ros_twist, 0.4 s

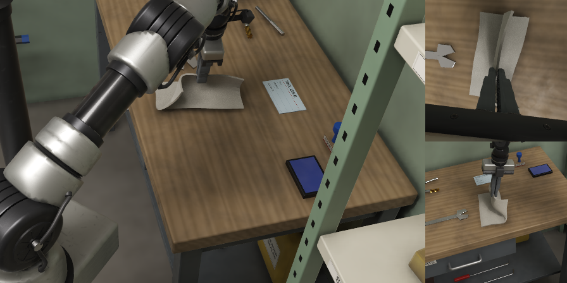R -21 688 907, -13 16 -98, 61 -77 -20, 4. Camera 458 -349 1868, -26 64 -72, 88 47 9

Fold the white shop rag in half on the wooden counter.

twist: {linear: {x: 0.086, y: -0.108, z: 0.045}, angular: {x: -0.14, y: -0.11, z: 0.00}}
gripper: {position: 0.000}
